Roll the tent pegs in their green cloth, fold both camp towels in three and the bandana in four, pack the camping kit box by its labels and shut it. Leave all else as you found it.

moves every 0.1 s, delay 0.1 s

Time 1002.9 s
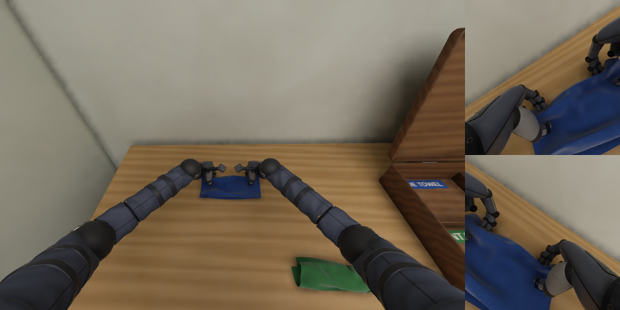C545 R517669379485599499493500600028t516527624i523570625m506570625r490541559l479540553e572614289 L476669378516599499496500400026t516473624i523432625m506432625r490460559l479460553e419611290 E500545

R501501495 L500501495t500503501i501499501m500498501r500500502l500500503
Rt499499500r500500501 Li501497501r500499504l500501503
Rr500500501l500500501 Lt499503501m500498500r500500504
Rt500498501r500500502l501500502 Lr500500503l500500502
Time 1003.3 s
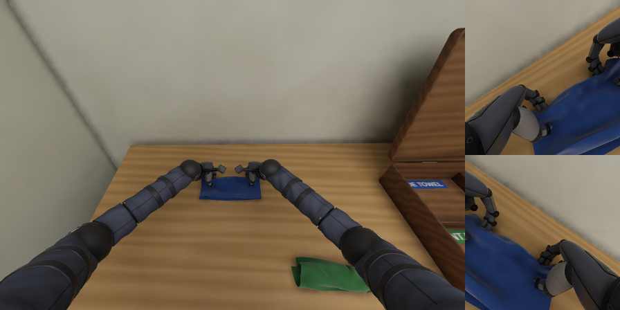C545 R517669377485599499493500600027t515527623i523569625m506569625r490541561l478540555e573615288 L475669377516599499496500400030t516476624i524430625m506430625r490459562l479461556e418611289 E500545

R500501500i500501501m500500501 Lm500499500r500500502l500500502
R500501499t500499500i501500500r500499502l500500502 L500501499t499497500i500504500m500503500r500501502l500500503
R500501497t500504499i500497499m500497499l500500501 L500501497i500502500m500501500
R500501495501500500500t501510498i500493499m500494499r500500498l500500498e506501497 L500501495501500500500t500491498i499505499m500504499r500500499l501500499
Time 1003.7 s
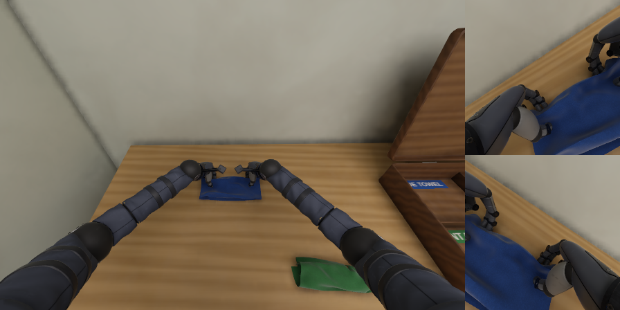C545 R517669377485599499493500600026t515528624i524569625m506569625r490540563l479540557e573615288 L475669376516599499496500400027t515474624i524432626m507431625r490460565l478461560e418611289 E500545

R500501496t501512497i499493499m500493498 L500501496t501486496i499507498m500507498r500500497l501500497
Rr500500497 L500501498t501487496i499507498
Rt500502500m500498500r500500497l501501498 Lr500500497l501500497
R500500500t499496502i500501501m500501501l501501498 Lt500495499i500503500m499503499r500500497
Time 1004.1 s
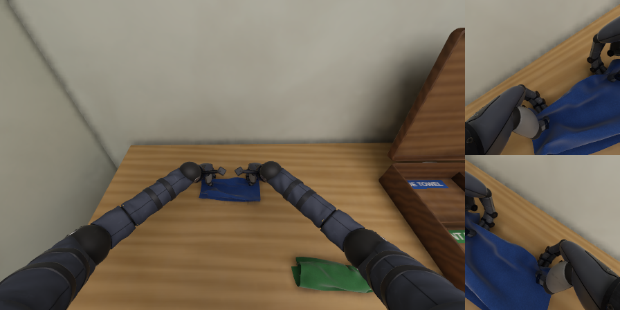C545 R517669376485599500493499600009t516538621i523562624m506562623r490540560l479540555e575615287 L476669375516599500496500400009t516461621i523438624m507437624r491460562l479461556e417612288 E500545

Rm500501501r500501498l500501498 Ll501499498
Ri501500500 Lt500497500r500500497l500500498
Rt500499500m500499500 L500500499t500496499i500503499m500503499l500500498
R501501497t500501500i500498500m500498500 L500501497t500495499i500504499m500504499r499499497l500500498
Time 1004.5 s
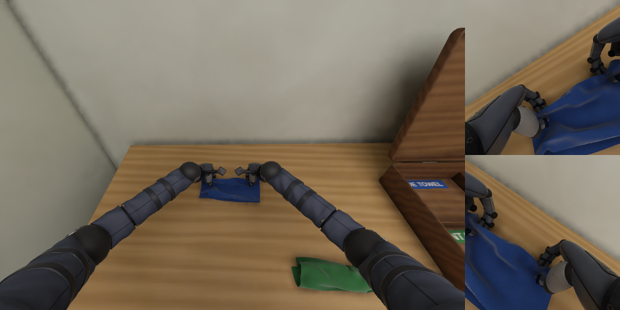C545 R517669376484599500493499600013t516535623i524563624m506563624r490541558l478541553e575615287 L476669375516599500496501400007t516461622i523439624m506438623r491460559l479461553e417612288 E500545

R501501496 L500501496l500499498
R500500497 Lm500504499
Rt500502500i500498500m500498500r499501499 Lt501494498i499504499m500504499r500499499l500499499
Rt500501500m500499500 Lm500504499r500498499l500499499
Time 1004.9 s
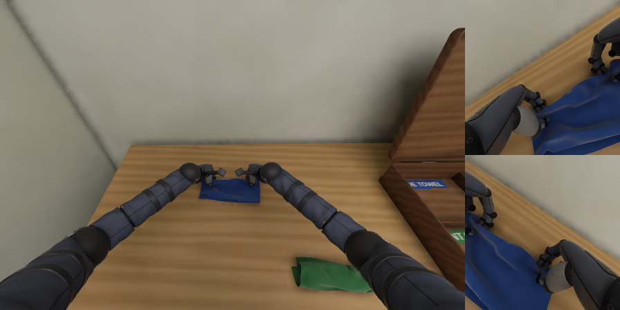C545 R517669375485599500493499600009t516537623i523561625m506561624r490542558l478541553e575616286 L475669374516599500496501400006t515460622i523440624m506439624r490459557l478459551e416612287 E500545

Rm500499500 Lm500504499
Rt499501500i500498499m500499500
R500500499 L500500499m500504499
hold
Rt500501500m500499500 L499501499
Lt501493498i500504499
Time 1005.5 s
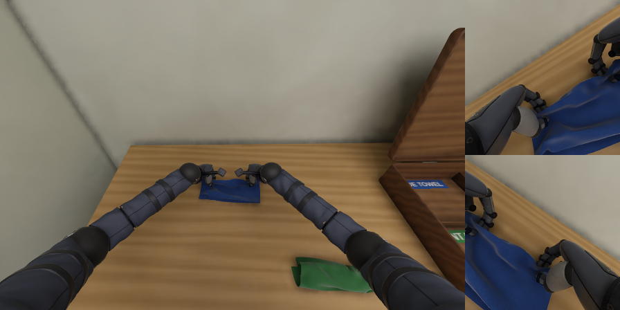C545 R517669374484599500493499600007t516538623i524560624m506559624r490542557l478541553e576616286 L475669374516599500496501400005t515460622i523440624m506440624r490458556l478459551e416612287 E500545

Rt500501500
Ri500498500
Rm500499500 Li499505499m499505499
R500496500t500501500 L501496500
R499491499t500502500 L501491499t501493498m500505498
R499489499m500499500 L501489499t501492498m500505498
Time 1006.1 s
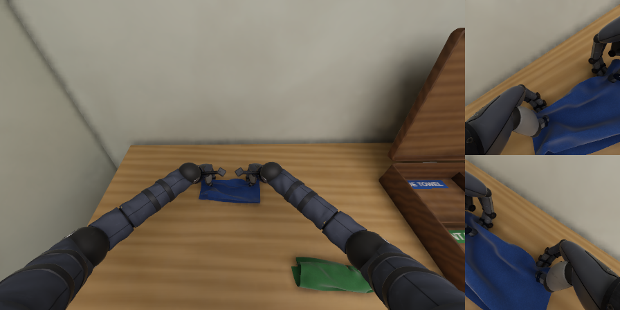C545 R517667374485599500493499600005t516539623i524559625m506559624r490542557l478541553e576615286 L476667373516599500496500400004t515460622i523441625m506440625r490458556l478459551e415612287 E500545

R499489498i500498500m500499500 L501489498
R500490498t500502500m500498500 L501489498i499505498m500505498
R500490498 L500490498t501492497
R500491498 L500491498m500506498
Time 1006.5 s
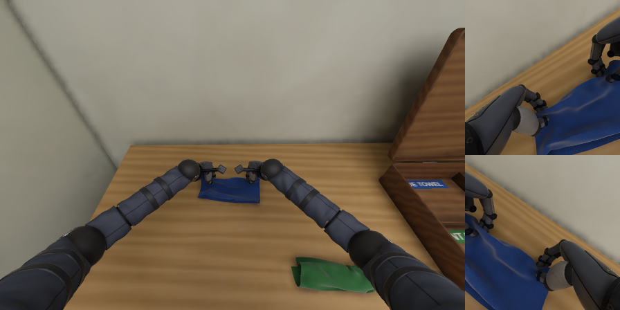C545 R517663373485599500493499600003t516540623i524557625m506557625r490542557l478541553e577615286 L476662373516599500496501400003t515460623i523442624m507441624r490458556l478459551e414611287 E500545

R500491498499500500500t500503499i499498500m500498499 L499491498
R500494499 L500493499
Lt501491497
Ri500498499 Li499505499
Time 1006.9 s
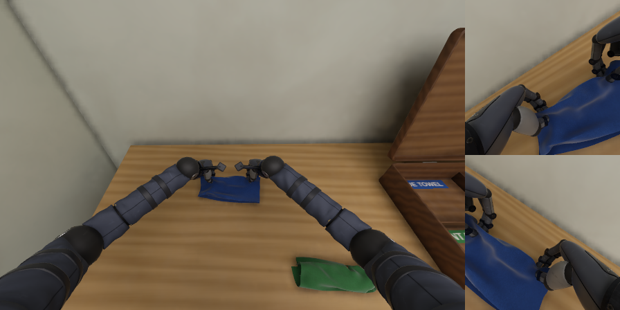C545 R517660373485599499493500600002t516540623i523557625m506557624r490542557l478541553e578614287 L476660372516599500496500400003t515460623i523441625m507441625r490458556l478459551e413611287 E500545

hold
Li500506499
hold
hold
Lt501490497i499506498m499506498
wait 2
Lt501489496i499506498m500507497
hold
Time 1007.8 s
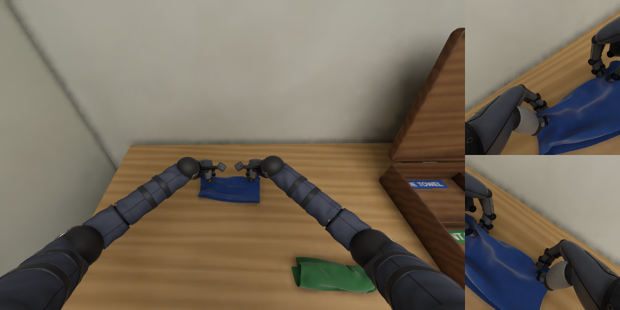C545 R517660373485599499493500600002t516540623i523557625m506557624r490542557l478541553e578614287 L476660372516599500496500400003t516460623i524442625m506441625r490458556l478459551e413611287 E500545

hold
Li498507498
hold
hold
hold
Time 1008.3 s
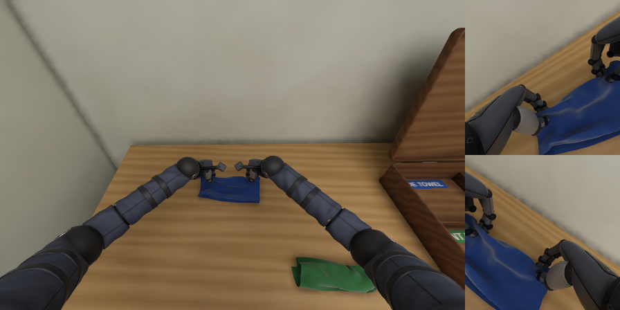C545 R517660373485599499493500600002t516540623i523557625m506557624r490542557l478541553e578614287 L476660372516599500496500400003t516460623i523442625m507442625r490458556l478459551e413611287 E500545

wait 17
R500495497 L500495497
R500489495 L500489494
R501487494 L500487494e493495501
R500488493 L500488494
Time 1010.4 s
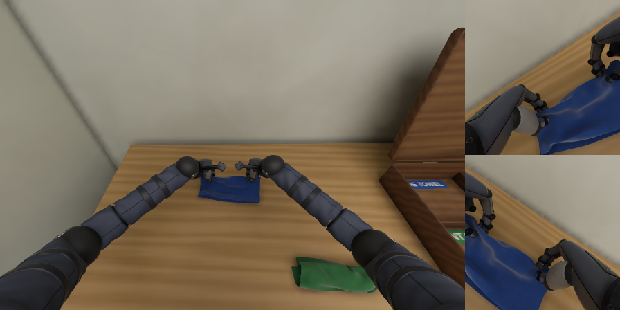C545 R517657372485599499493500600002t516540623i523557625m506557624r490542557l478541553e579614286 L476657371516599500496501400003t516460623i523442625m507442625r490458556l478459551e412610287 E500545

R500488494 L499488495
R500488494 L500488494499500500500
R500488494 L500488493
R500489493 L500488492
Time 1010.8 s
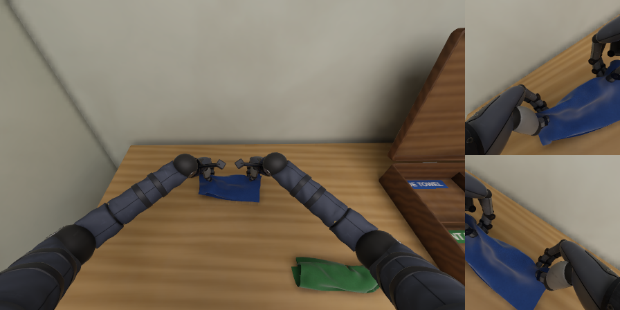C545 R517652369485599499493500600002t516540623i523557625m506557624r490542557l478541553e581614286 L476652368516599500496500400003t516460623i523442625m507442625r490458556l478459551e409609287 E500545

R500489492 L500489492
R500489492 L500489493
R500488493 L501489493
R500488493 L500488492
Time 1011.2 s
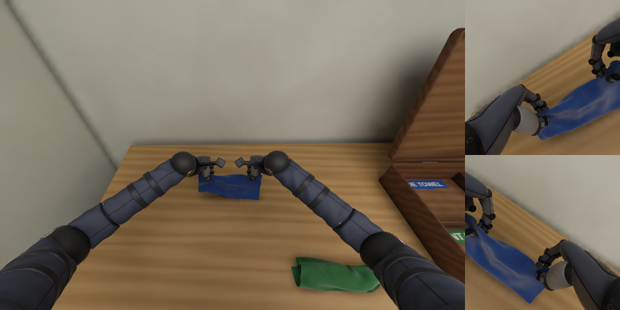C545 R517647366485599499493500600002t516540623i523557625m506557624r490542557l478541553e583613285 L476647365516599499497500400003t516460623i523442625m507442625r490458556l478459551e407608286 E500545

R500487492 L500487492
R500486492e507496501 L500486493
R500486492 L500486493
R500487493 L500487493
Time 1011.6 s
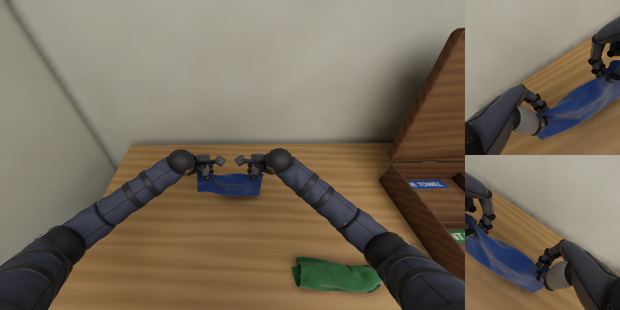C545 R517641362485599499493500600002t516540623i523557625m506557624r490542557l478541553e585612285 L476641362516599500497500400003t516460623i523442625m507442625r490458556l478459551e406607286 E500545

R501492496 L500492496
R500497499 L500497499
hold
L500500500
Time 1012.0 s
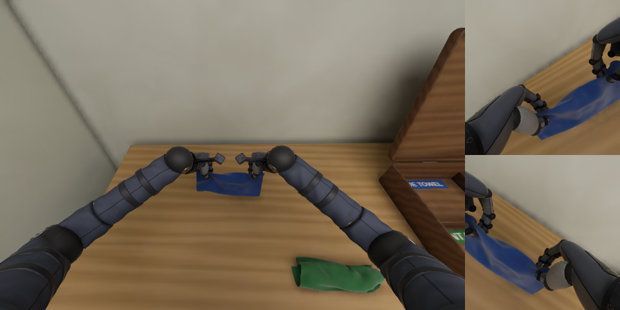C545 R517638361485599499493500600002t516540623i523557625m506557624r490542557l478541553e586612286 L476638360516599499496500400003t516460623i523442625m507442625r490458556l478459551e405607286 E500545

hold
hold
hold
hold
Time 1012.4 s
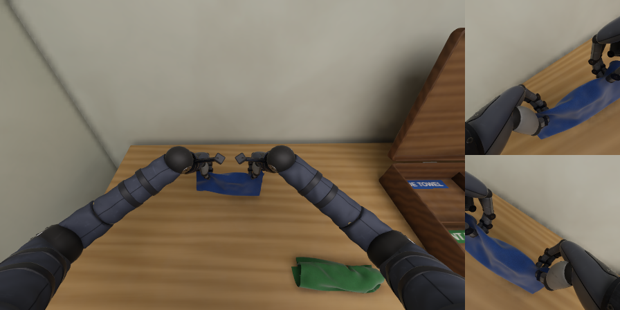C545 R517638361485599499493500600002t516540623i523557625m506557624r490542557l478541553e586612286 L476638360516599499496500400003t516460623i523442625m507442625r490458556l478459551e405607286 E500545

hold
hold
hold
hold
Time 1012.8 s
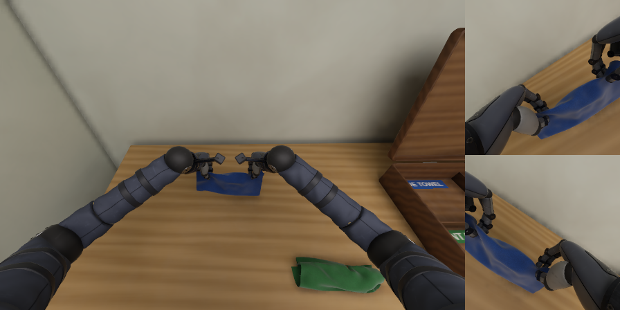C545 R517638361485599499493500600002t516540623i523557625m506557624r490542557l478541553e586612285 L476638360516599499496500400003t516460623i523442625m507442625r490458556l478459551e405607286 E500545

hold
hold
R501498500500499500500 L501498499
R503489499500497500500 L503489495500498500500
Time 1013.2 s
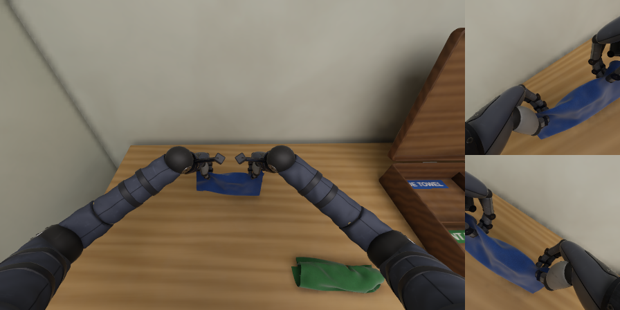C545 R517638361485599499493500600002t516540623i523557625m506557624r490542557l478541553e586612286 L476638360516599499496500400003t516460623i523442625m507442625r490458556l478459551e405607286 E500545

R505479499500495500500 L505479492500495500500
R506474498500495501500 L507474490500494500500
R507474498500495501500 L508474490500494500500
R510478498500495500500 L510478491500495500500e508494511
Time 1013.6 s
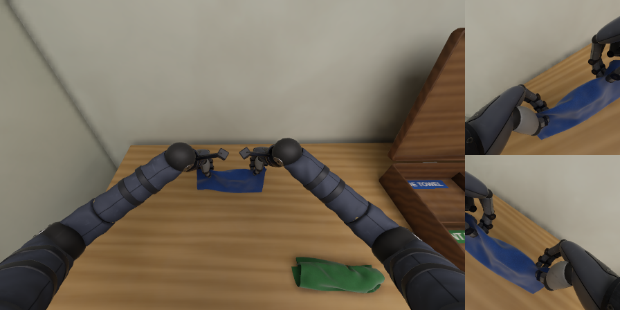C545 R519629360484599498487500599002t516540623i523557625m506557624r490542557l478541553e589608288 L478629357516599501503500400003t515460623i523442625m507442625r490458556l478459551e407606289 E500545

R512482499500495500500 L514481492500496500500
R514482499500496500500 L516483492500496500500
R515482498500496500500 L516483492500496501500
R515483498500496500500 L515483492500496501500
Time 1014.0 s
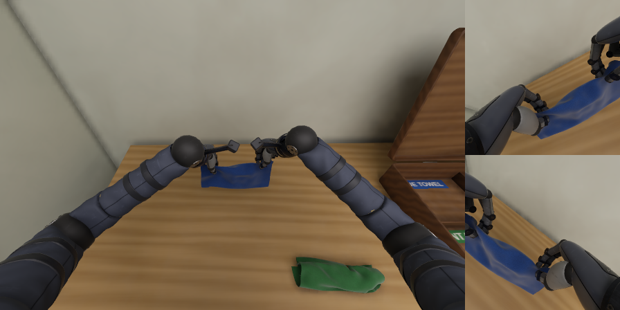C545 R525621359484599497480500598002t516540623i523557625m506557624r490542557l478541553e595604288 L484621353516599502510500401003t515460623i523442625m507442625r490458556l478459551e413604293 E500545

R514483498500495500500 L515483492499496500500
R514483498500495500500 L515483492499496500500
R513484498499496500500 L514484493500496500500
R508490499 L509490495
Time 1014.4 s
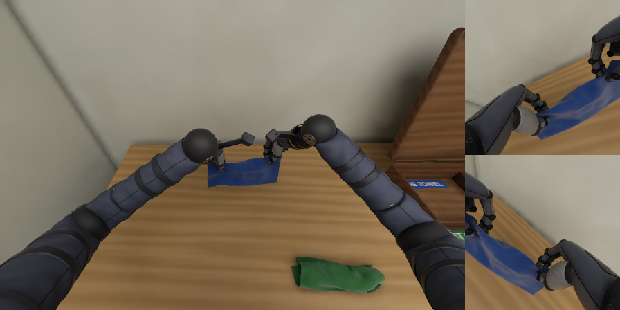C545 R531613359485599496473500596002t516540623i523557625m506557624r490542557l478541553e599600287 L491613350515599502516500401003t515460623i523442625m507442625r490458556l478459551e421603298 E500545

hold
L499500500
R499500500
hold
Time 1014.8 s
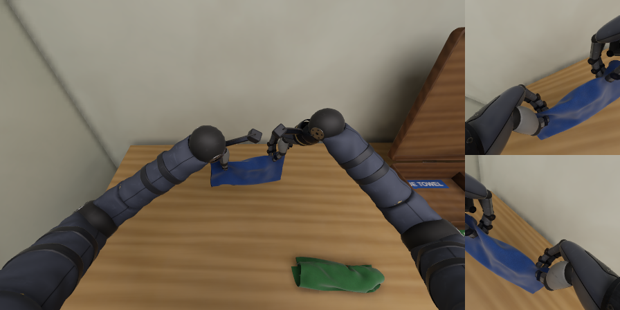C545 R532612358485599495472500596002t516540623i523557625m506557624r490542557l478541553e600599288 L492612349515599503518500402003t515460623i523442625m507442625r490458556l478459551e422602298 E500545

hold
hold
R501500500
hold
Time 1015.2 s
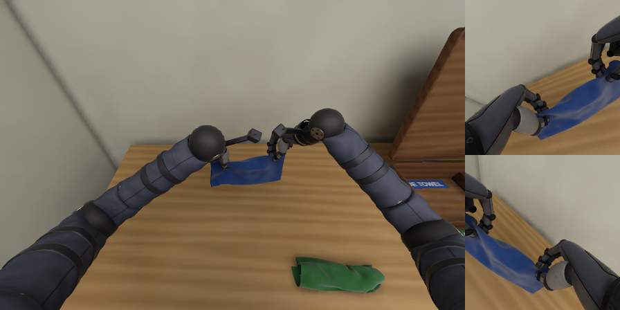C545 R532612358485599495472500596002t516540623i523557625m506557624r490542557l478541553e600599288 L492612349515599503518500402003t515460623i523442625m507442625r490458556l478459551e422602298 E500545

hold
hold
B500500499
B500500494
B500500487
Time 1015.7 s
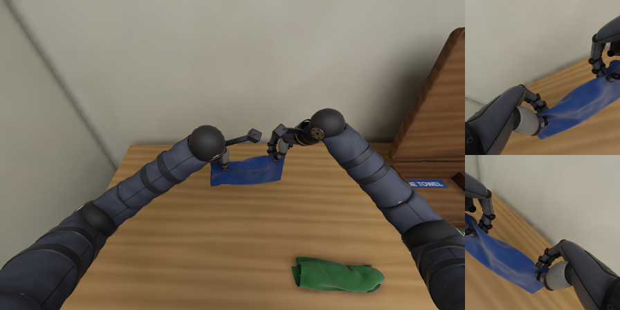C545 R532612358485599495472500596002t516540623i523557625m506557624r490542557l478541553e600599287 L492612349515599503518500402003t515460623i523442625m507442625r490458556l478459551e422602298 E500545

R500500499 B500500480
R501500499501500500500 B500500474
B500500468
L501500500 B500500461
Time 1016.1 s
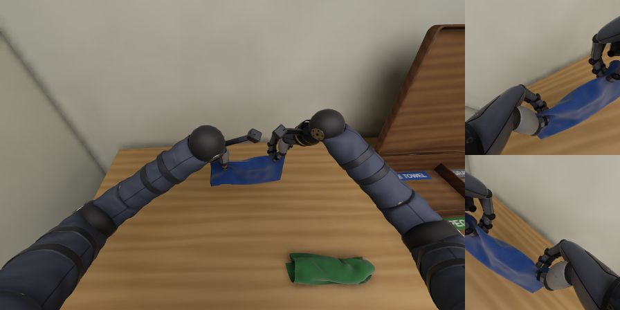C545 R532612358485599496472500596002t516540623i523557625m506557624r490542557l478541553e600599287 L492612349515599503518500402003t515460623i523442625m507442625r490458556l478459551e422602298 E500545

R501500500 B500500456
L501499499 B500500450
L501499499 B500500445
B500500440
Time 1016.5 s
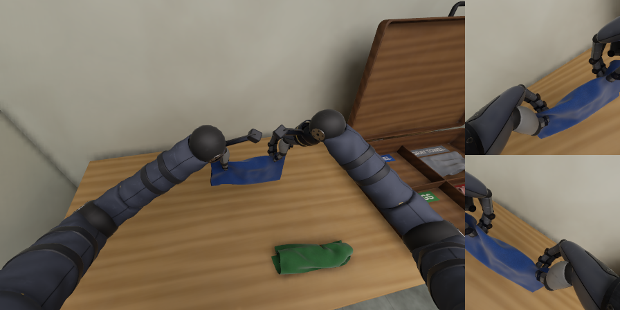C545 R533612358485599496472500596002t516540623i523557625m506557624r490542557l478541553e600599287 L492612349515599503518500402003t515460623i523442625m507442625r490458556l478459551e422602298 E500545

L501500500 B500500436
B500500432
R501499499 B500500428
Rt500503499 B500500425
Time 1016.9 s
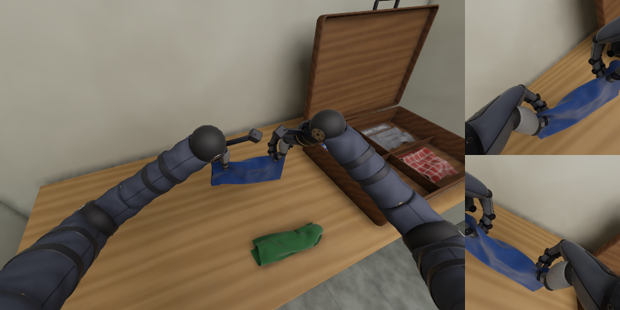C545 R533612358485599496472500596002t516540623i523557625m506557624r490542557l478541553e600599287 L493612349515599503518500402003t516460623i523442625m507442625r490458556l478459551e422602298 E500545

B500500422
R500500499 B500500420
B500500418
B500500417
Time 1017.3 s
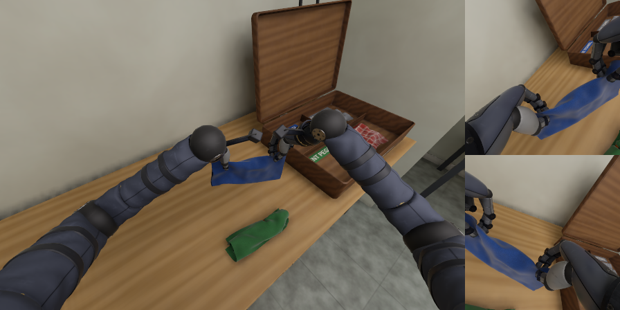C545 R533612358485599496472500596002t516540623i523557625m506557624r490542557l478541553e600599287 L493612349515599503518500402002t516460623i523442625m507442625r490458556l478459551e422602298 E500545

L501499499 B500500416
B500500416
B500500416
B500500417
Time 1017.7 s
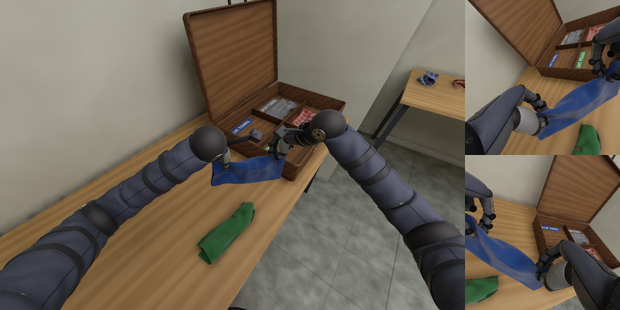C545 R533612358485599496472500596002t516540623i523557625m506557624r490542557l478541553e600599287 L493612349515599503518500402002t517460623i523442625m507442625r490458556l478459551e422602298 E500545

B500500418
B500500420
B500500423
L499500500 B500500426
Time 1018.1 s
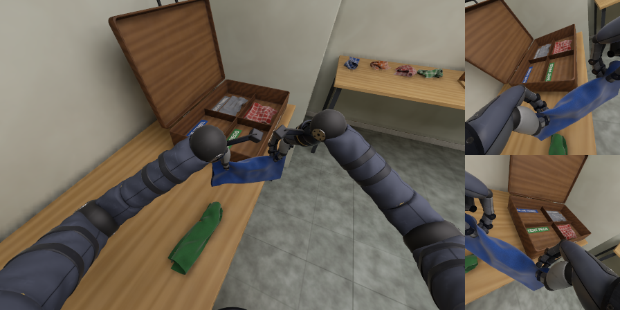C545 R533612358485599496472500596002t516540623i523557625m506557624r490542557l478541553e600599287 L493612349515599503518500402002t517460623i523443625m507443625r490458556l478459551e422602298 E500545

B500500429
B500500433
B500500437
R499500500 B500500442
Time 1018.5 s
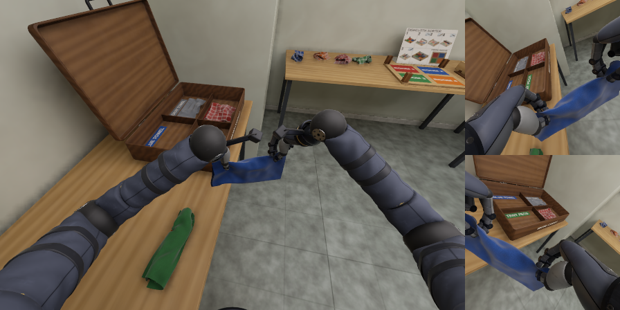C545 R533612358485599496472500596002t515540623i523557625m506557624r490542557l478541553e600599287 L493612349515599503518500402002t517460623i523443625m507443625r490458556l478459551e422602298 E500545

B500500447
B500500452
B500500458
R499499500 L499500499 B500500464
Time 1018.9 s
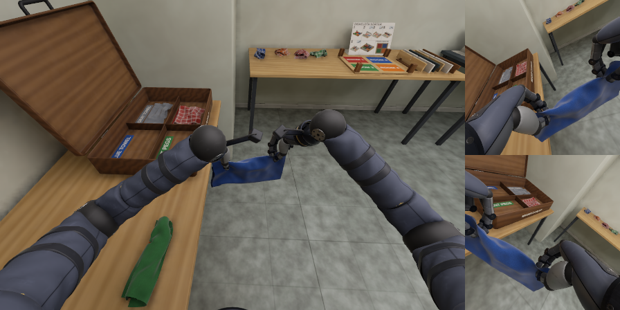C545 R533612358485599496472500596002t515540623i523556625m506557624r490542557l478541553e600599287 L493612349515599503518500402002t517460623i523443625m507443625r490458556l478459551e422602299 E500545

B500500470
B500500476
R499500500 L499499500 B500500483
L498499500 B500500490
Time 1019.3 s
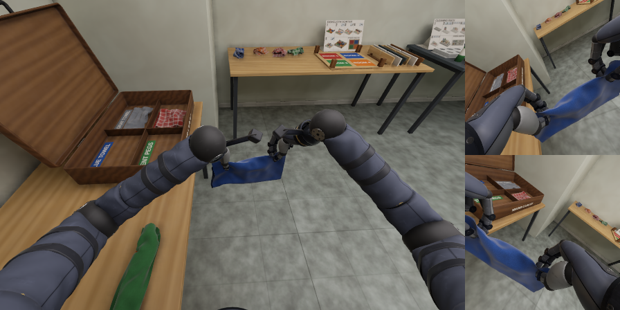C545 R532612358485599496472500596002t515540623i523556625m506557624r490542557l478541553e600599287 L493612349515599503518500402002t517460623i523443625m507443625r490458556l478459551e422602298 E500545

R499500500
B503500499
B509500500
B517500501
